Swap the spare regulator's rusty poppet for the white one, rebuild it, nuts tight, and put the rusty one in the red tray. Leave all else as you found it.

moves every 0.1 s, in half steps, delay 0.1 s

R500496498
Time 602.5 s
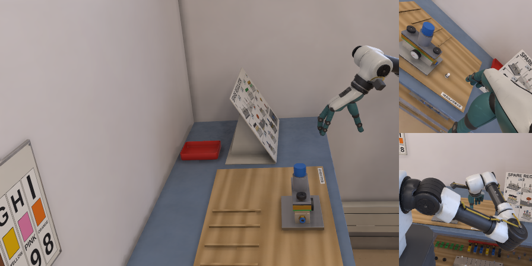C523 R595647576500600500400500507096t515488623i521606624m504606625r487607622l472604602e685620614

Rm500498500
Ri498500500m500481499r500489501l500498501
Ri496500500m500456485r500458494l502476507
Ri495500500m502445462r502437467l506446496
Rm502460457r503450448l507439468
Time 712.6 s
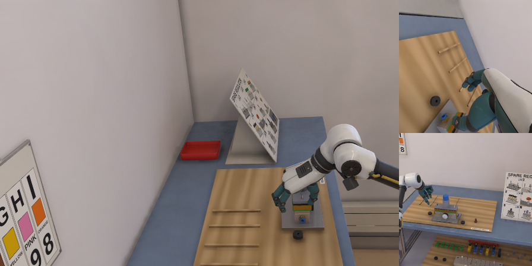C523 R546669503496593537401500488061t515509624i524585625m506585625r490540566l478539559e645652477

R503542500
hold
hold
hold
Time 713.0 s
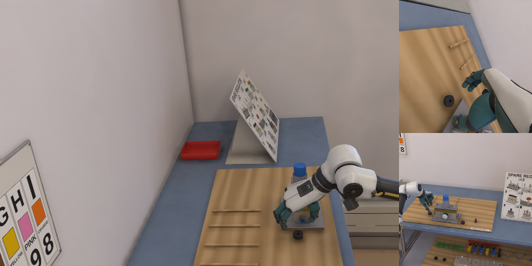C523 R546677503496593537401500488061t515509624i524585625m506585625r490540566l478539559e647653477

R500492497
R500472497
R502446499
R502420499
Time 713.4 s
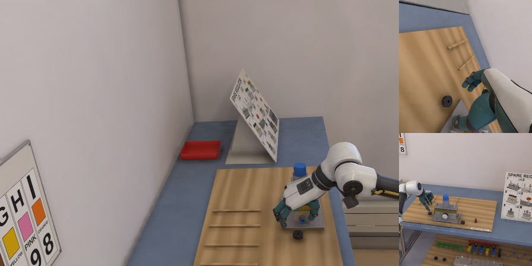C523 R546673503495593537401500488061t515509624i524585625m506585625r490540566l478539559e645653477

R502406503t500501500
R504408515492506499500t500507500i500497500m500497500r500500499
R509420528484510499500t500502500i500498500r500500501
R511434542477514500500t500508500i499496500m500496500r500500499
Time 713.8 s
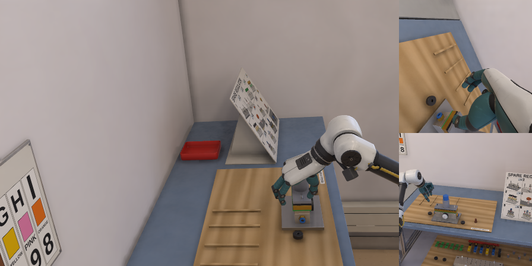C523 R547656505496595532400499491055t515513624i524583625m506583625r490540566l478539559e638649481

R512440549473518498500t500499500i499500500m501500500r500500501
R515450556473520498500t500499500i500499500m500499500
R518460561472518499500
R524476575473516500500
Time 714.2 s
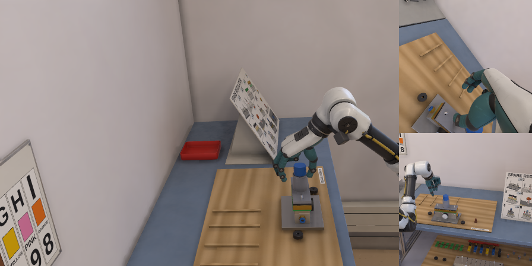C523 R549646516500599514400499504054t515513624i524582625m506581625r490540566l478539559e636646500

R525488586478516501500
R524498579483514500500
R518502557487510502500
R509500526
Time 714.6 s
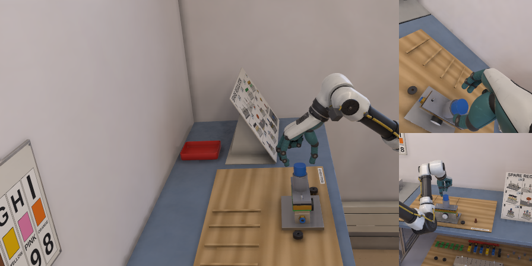C523 R554646531500600501401500513054t515513624i524581625m506581625r490540566l478539559e644641524

R503498508
R500496497500500500500
hold
R502500499
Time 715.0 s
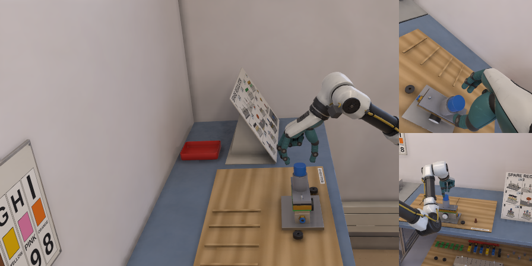C523 R554646532500600500401500514054t515513624i524581625m506581625r490540566l478539559e646640526

R503516500
R503534500500498500500
R503548498499498498500
R500548497
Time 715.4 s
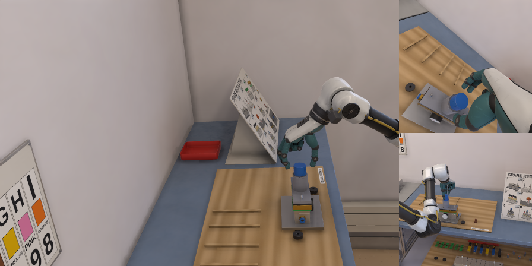C523 R554652533500600499401500513054t515513624i524581625m506581625r490540566l478539559e648642525

R500544497
R500534497t500506500i500494500m500494500
R502520496t500512500i500488500m500488500
R503508498i500488500m500488500
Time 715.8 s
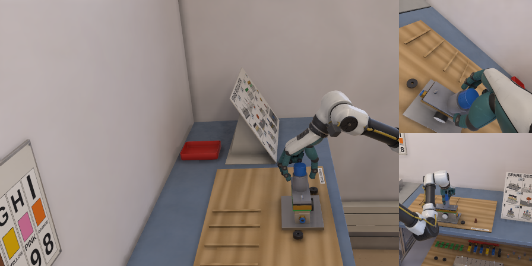C523 R554660532501600499401501513043t515518625i524576626m506575625r490540566l478539559e650644523

Rt500503500i500498500m500499500r500500499
R502498499t501510498i499497499m500497499r500500498l501500499
Rt502521495i499492498m500493497r500500497l501500497
Rt502524493i499488497m500489496r500500497
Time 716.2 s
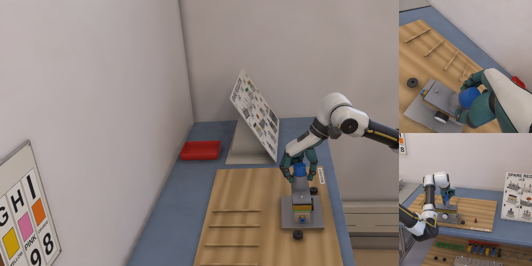C523 R554661532501600499401501513036t515522624i524573625m506573625r490540565l479539558e651644523

Rm500489496r500500497l501500497
Rt501524493i498486497m500486496r500500497
Ri498486497r500500497l500500498
R502490496r500500497l500500498
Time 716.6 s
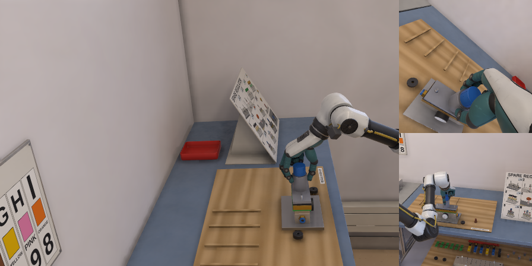C523 R554661532501600499401501513034t515523624i524572625m506572625r490540561l479539555e651644523

R502486496
R502480496t502525493r500501497l500501498
R503482498500502500500
R503486498
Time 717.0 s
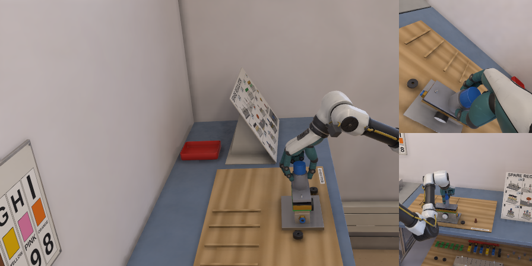C523 R554658532501600499401501514034t515522624i524572625m506571625r490541557l479540552e650644523

R502492499
Rr499501499l500501499
hold
hold
R503498498r500502499
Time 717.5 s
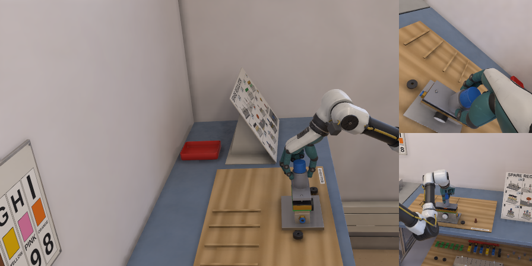C523 R554658532501600499401501514034t515522624i524572625m506572625r490541557l478541551e650644523

R503504498
R503506498
R502506499
R502504499
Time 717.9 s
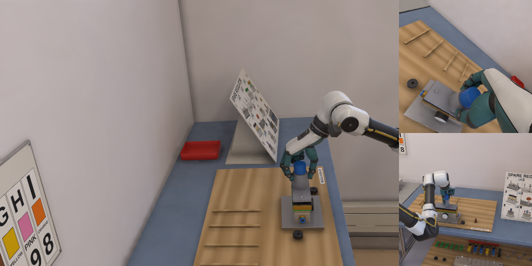C523 R554660532501600499401501514034t515522624i524572625m506571625r490543556l478541551e651644523

R502504499
R500504497
R500504497
hold
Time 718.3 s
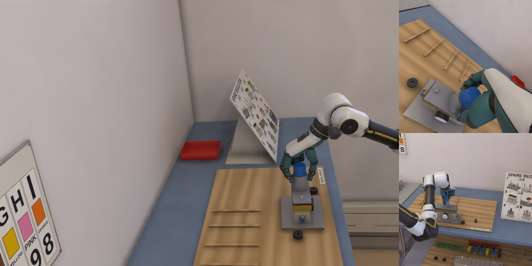C523 R554661532500600499401501514034t515522624i524571625m506571625r490543556l478541551e651644523

hold
R500484497
R502466496
R502452499
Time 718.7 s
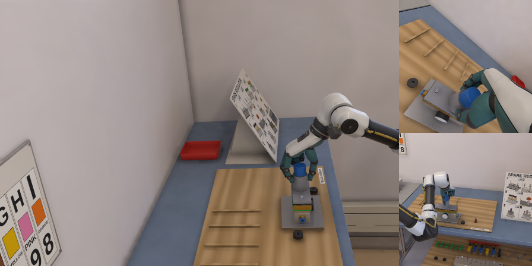C523 R554659532501600499401501514034t515522624i524572625m506571625r490543556l478541551e650644523

R504450499
R504450499
R500450497
R500454497
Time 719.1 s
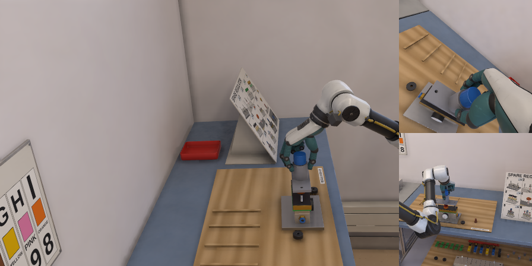C523 R554649532500600499401501514034t515522624i524572625m506571625r490543556l478541551e647641526

R498458497
R490468493
R477476490
R464488485
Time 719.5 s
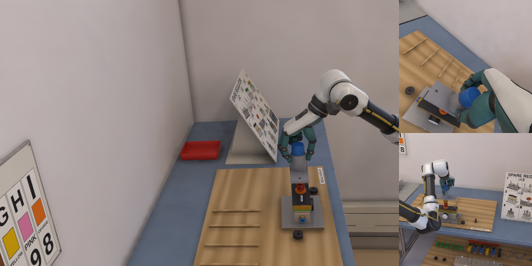C523 R552643532501600499401501514034t515522624i524572625m506571625r490543556l478541551e642639524

R455494484
R460498483
R468498487
R484498492
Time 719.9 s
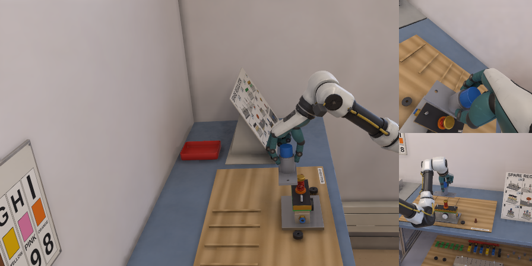C523 R543644529501600499401501514034t515522624i524572625m506571625r490543556l478541551e633638515

hold
hold
hold
hold
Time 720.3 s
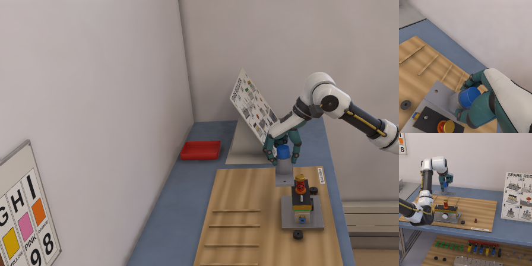C523 R543644529501600499401501514034t515522624i524572625m506571625r490543556l478541551e632638515

R520498503
R539500508
R555500514
R552502513
R539508508
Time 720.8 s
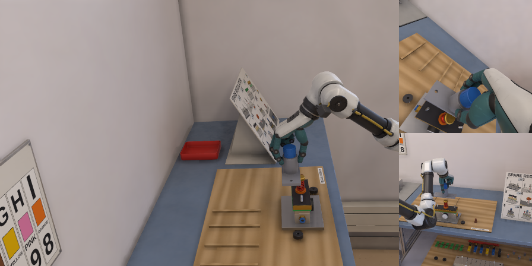C523 R550644531500600499401500514034t515522624i524572625m506571625r490543556l478541551e642640523

R522514503
hold
hold
R502496499
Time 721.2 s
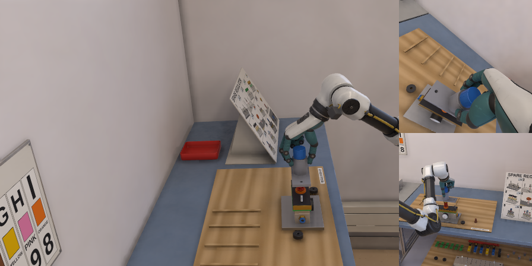C523 R554647532500600499401501514034t515522624i524572625m506571625r490543556l478541551e646640525

hold
R502498499
R502504499
R502514499
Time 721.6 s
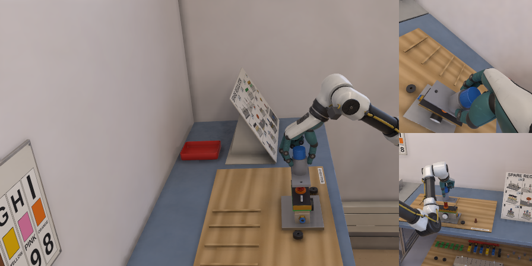C523 R554648532500600499401501514034t515522624i524572625m506571625r490543556l478541551e646640525

R502520499
R502522499
R503520498
R503518498t503525493
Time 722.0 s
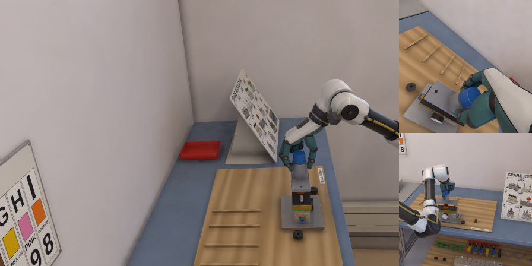C523 R554652532501600499401501514034t515522624i524572625m506571625r490543556l478541551e648642525

R502510496
hold
hold
R502496499
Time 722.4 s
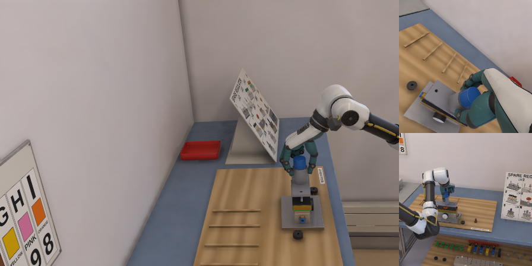C523 R554655532501600499401501514034t516522624i524572625m506571625r490543556l478541551e649643524

R502496499501498502500
R502500499
R502502499500496500500
R502506499
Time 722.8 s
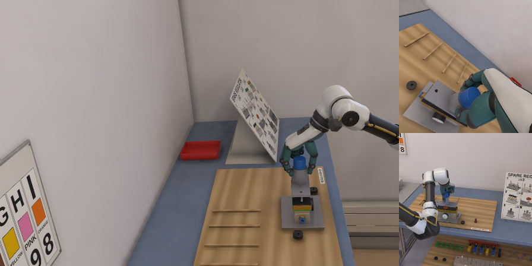C523 R554656532500600499401500512034t516522624i524572625m506571625r490543556l478541551e649643524

R500506500
R500508497
R502508496
R502508496
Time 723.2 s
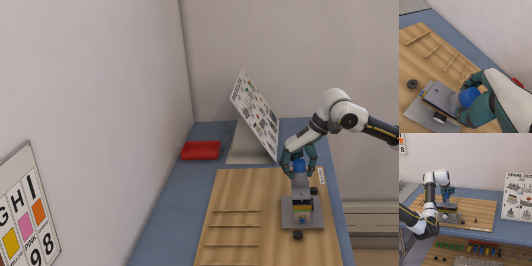C523 R554658532501600499401501512034t516522624i524572625m506571625r490543556l478541551e650643524

R503506498
R502506499
R502506499
R502506499
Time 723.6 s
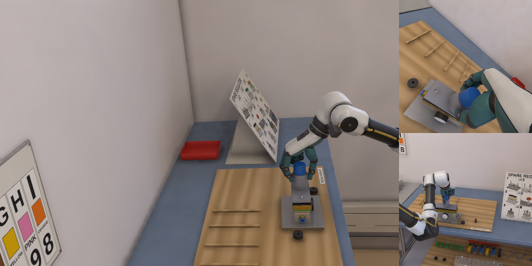C523 R554660532501600499401501512034t516522624i524572625m506571625r490543556l478541551e650644523

R503506498
hold
hold
R500500497
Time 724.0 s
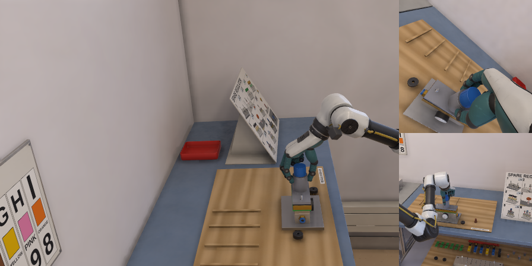C523 R554661532500600499401500512034t516522624i524571625m506571625r490543556l478541551e651644523

hold
hold
R500502497
hold
hold
R500496497500500500500t501525493
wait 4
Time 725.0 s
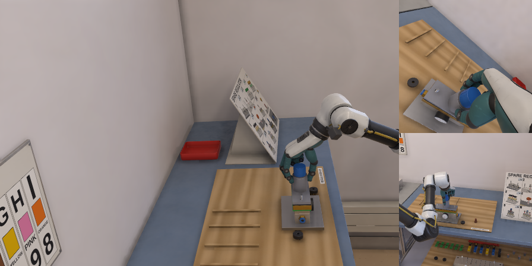C523 R554661532500600499401500512035t515521624i524572625m506571625r490543556l478541551e651644523

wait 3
Rt501524493i499488497m499488496
Rt501512498i499494499m500494498
Rt500499500i500501500m501500500
Rt500498500i500503500m500502500
Rt500496500i500504500m500504500
Rt500489500i500511500m500512500r500498502l500499502
Rt500488500m500512500r500497504l500499503
Rt500492500m500508500r500498506l501497504
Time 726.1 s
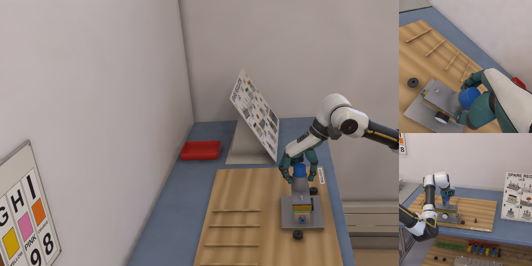C523 R554661532500600499401500512052t515514625i524580626m506580625r490542557l478541552e651644523

Rt500498500r500499504l501499505
hold
Rr500500502l500500503
R502480499r500500502
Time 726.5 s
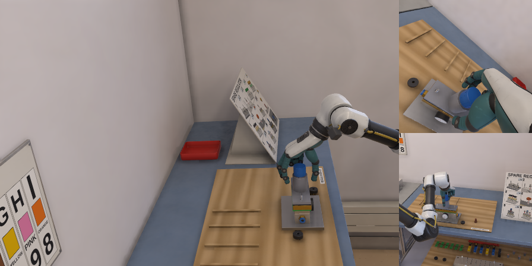C523 R554661532500600499401500512060t515509625i524584625m506585625r490540562l479539557e651644523

R503456498r500500502l500500502
R501426494r500500502
R499408488r500500502
R491420464507496500500
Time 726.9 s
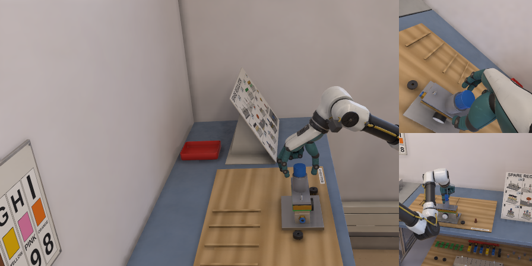C523 R554649531500600499401500512060t515509625i524584625m506585625r490540565l478539560e646641525

R483454428519492498500
R478492404526486498500
R477516402529484498500
R483536418530482500500
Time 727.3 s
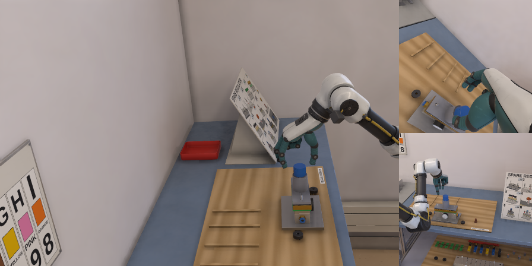C523 R550644518500599512400500505060t515509625i524584625m506585625r490540566l478539560e635645500

R488548431531480502500
R492560443528480501500
R493570450526482501500
R496582465518488501500
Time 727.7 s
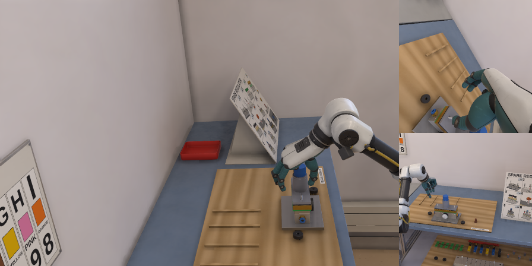C523 R547655506497595532400500492060t515509625i524584625m506585625r490540566l478539560e639649480

R500594480508494501500
R502590493
R503572498
R502544499
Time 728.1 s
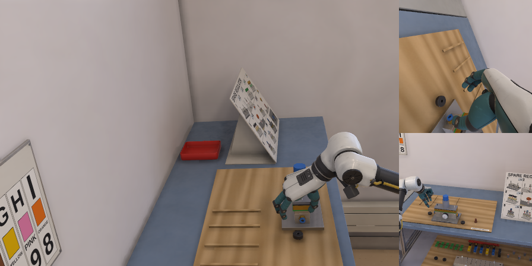C523 R546673503496593537401500487060t515509625i524584625m506585625r490540566l478539560e646653477

hold
R500498497
hold
hold
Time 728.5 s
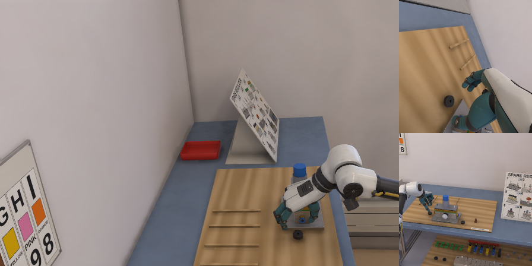C523 R546677503495593537401500487060t515509625i524584625m506585625r490540566l478539560e647653477

Rt500499500i499502500m500498500
Rt500494501i497508501m499487496
Rt500487500i495515500m499470480
Rt500482499i493517499m499466462
Rt500485498i494513498m500475461
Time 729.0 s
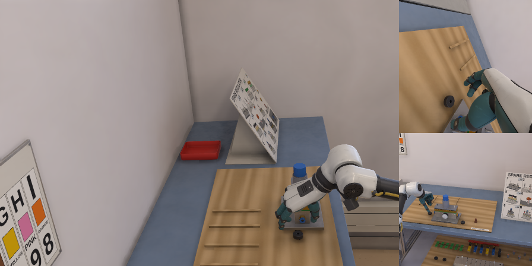C523 R546677503495593537401500487065t515497625i519599626m505554604r490540566l478539560e647653477

Ri498507498m501490475
Ri498502499
Rm501499493
Ri499502499
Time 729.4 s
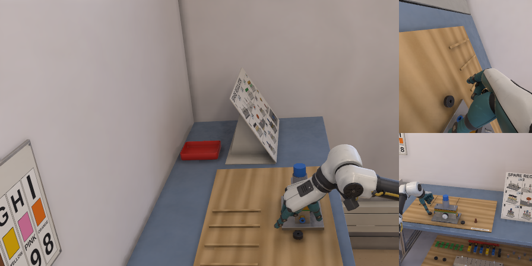C523 R546677503495593537401500487071t515488623i515603624m506544577r490540566l478539560e647653478

hold
hold
R503510498t500510502i500494501
R502522496t500516501i500488500
R502528496t500514501i500490500
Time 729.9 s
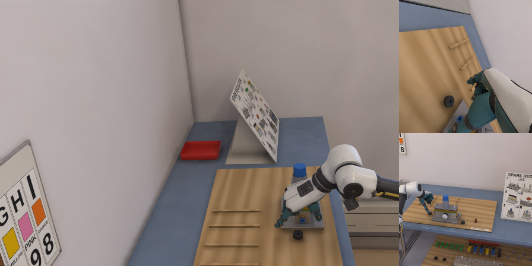C523 R546679502495593537401500487062t515493624i515597626m506544575r490540566l478539560e647654478

R500524497t500510500i500494499
R502522499t500511500i500491500
R503518500t500512500i500489500
R502514499t500510500i500490500
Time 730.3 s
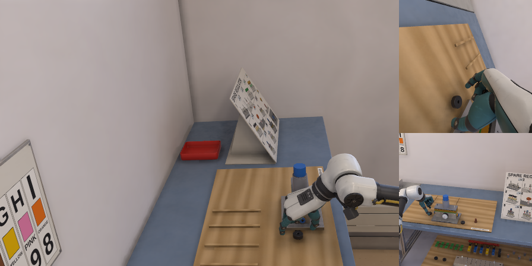C523 R546685502495593537401500488040t515509625i515585626m506544575r490540566l478539560e648654478

R502512499t500509500i500489500
R502508499t500508500i500488500
R502504499t500509500i500486500
R502500499t500510500i500493500
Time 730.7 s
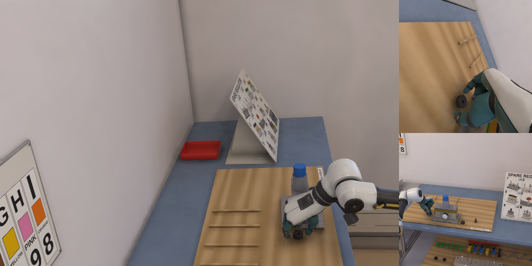C523 R546687502495593537401500487021t515521625i515570626m507543575r490540566l478539560e649654478

R502498499t500504499i500497499
Rt500505499i501492498m500500499r500500499l501500499
Rt501510497i502485496m500500497r500500497l501500497
R502492499t501517495i503481494
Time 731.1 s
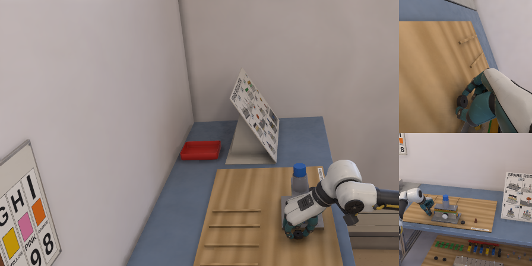C523 R546688502495593537401500487012t515526624i516563625m507544574r490540565l479539559e649654478

R502474499m500500497r500500497l501500497
R500448500t501517495m500500497r500500497l501500497
R502422499m500500497
R504406499m500500497r500500497l500500498
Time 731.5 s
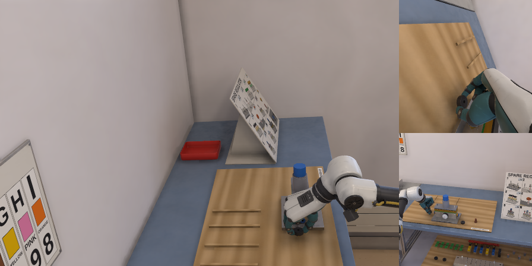C523 R546681503495593537401500487011t515528624i516562625m507544570r490540561l479539555e647654478

R508402507
R510408520m500500497r500501497l500500498
R520436547
R527464570m500500497l500501498
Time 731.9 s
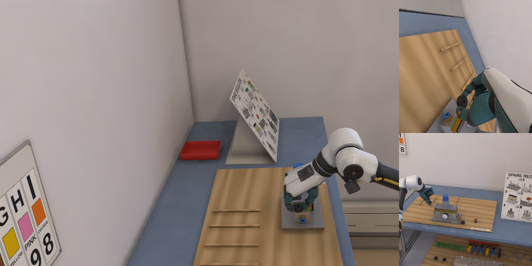C523 R547663506495593537401499487011t515528624i516562625m507544567r490540558l479539553e643652482

R526490565
R519500546m500501498r499501499l500501499
R510502520
hold
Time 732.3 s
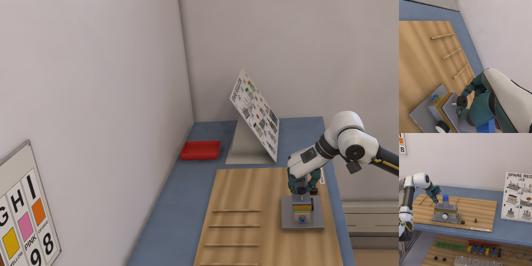C523 R552662518495593537401500487011t515528624i516562625m507544564r490541557l479540551e646653494

Rt502516495m500501499r500502499l500501499
hold
hold
hold
